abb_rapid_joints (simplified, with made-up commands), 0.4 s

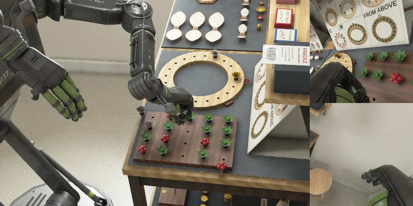R joints 106 45 -51 103 -101 115 -130, 446 -231 499, 0 0 -100, 100 0 0, 96, tips 15 -12 123, 21 106 124, 4 106 125, -13 107 122, -28 104 102. L joints 73 26 -88 90 41 -106 121, 539 173 99, 3 4 -100, -52 -85 -5, 5, tips 15 -31 124, 16 -60 124, 6 -43 72, -10 -40 64, -21 -39 58. Torso joints 452. Base. Camera 1036 -837 1217, -37 63 -68, 90 43 -9
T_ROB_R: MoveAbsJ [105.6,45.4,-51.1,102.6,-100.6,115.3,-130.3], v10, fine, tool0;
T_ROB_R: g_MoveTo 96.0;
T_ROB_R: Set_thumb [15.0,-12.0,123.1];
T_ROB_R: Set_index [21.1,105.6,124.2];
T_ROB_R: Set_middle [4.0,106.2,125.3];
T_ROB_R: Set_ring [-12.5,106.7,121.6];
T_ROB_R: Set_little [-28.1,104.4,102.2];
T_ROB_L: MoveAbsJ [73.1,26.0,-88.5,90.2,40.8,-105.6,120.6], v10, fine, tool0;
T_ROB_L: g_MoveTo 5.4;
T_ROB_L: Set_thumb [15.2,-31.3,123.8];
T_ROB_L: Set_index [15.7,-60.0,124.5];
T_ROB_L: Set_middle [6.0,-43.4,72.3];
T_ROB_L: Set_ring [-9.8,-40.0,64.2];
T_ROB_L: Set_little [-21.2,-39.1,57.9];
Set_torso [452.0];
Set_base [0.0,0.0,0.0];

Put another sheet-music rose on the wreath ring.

T_ROB_R: MoveAbsJ [105.6,45.4,-51.2,102.5,-100.7,115.3,-130.4], v10, fine, tool0;
T_ROB_L: MoveAbsJ [71.6,44.4,-88.8,106.9,39.8,-103.7,120.2], v300, fine, tool0;
T_ROB_L: g_MoveTo 0.0;
T_ROB_L: Set_thumb [15.2,-37.3,122.8];
T_ROB_L: Set_index [15.6,-57.1,123.6];
T_ROB_L: Set_middle [6.0,-43.7,67.9];
T_ROB_L: Set_ring [-9.8,-40.0,61.2];
T_ROB_L: Set_little [-21.3,-40.2,54.4];
Set_base [0.0,0.3,0.0];
